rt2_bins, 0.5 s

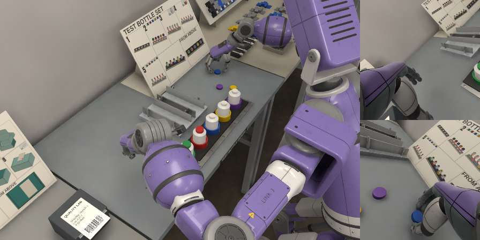R 583 -314 18, 0 0 -100, 82 57 0, 36, tips 15 21 124, 24 72 125, 7 72 125, -10 40 66. L 450 346 152, 0 0 -100, -96 27 0, 80, tips 15 1 124, 24 -94 126, 6 -94 125, -10 -40 66. Base. Camera -17 792 922, 42 -58 -70, -81 -58 -1

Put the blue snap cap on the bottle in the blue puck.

0 128 128 126 128 128 128 238 128 133 127 128 125 128 127 125 127 128 128 128 128 128 128 128 128 128 45 128 128 128 128 128 128 128 128 128 128 128 128 128 128 128
